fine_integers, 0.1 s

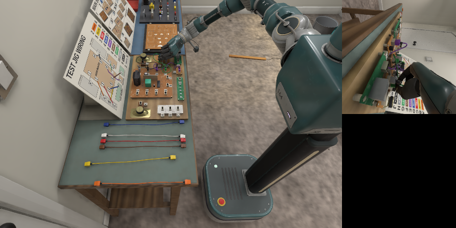R 479 -494 834, 85 -1 -52, 12 98 18, 0, tips 12 41 123, 16 54 124, 7 44 65, -10 42 58, -22 41 53. Base. Camera 455 369 1550, -3 -57 -82, -100 3 1
47882,-49360,83357,2316,21099,1218,0,1237,4136,12271,1637,5448,12439,677,4424,6535,-1025,4216,5842,-2173,4126,5280,0,0,0

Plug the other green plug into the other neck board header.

47781,-49270,82816,2355,21176,1263,0,1576,4494,12175,1736,4929,12250,674,4467,6417,-1026,4280,5712,-2165,4123,5172,3,14,0
